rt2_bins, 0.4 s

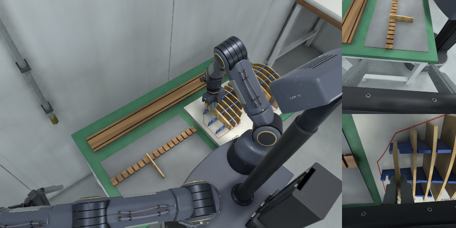R 349 -282 83, -25 3 -97, -11 -99 0, 5. L 395 511 211, -9 -76 -64, -99 11 0, 110. Base. Camera -22 465 1191, 37 -42 -83, -69 -72 5

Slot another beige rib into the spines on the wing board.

0 128 128 120 129 127 128 255 128 128 128 128 128 128 0 128 128 128
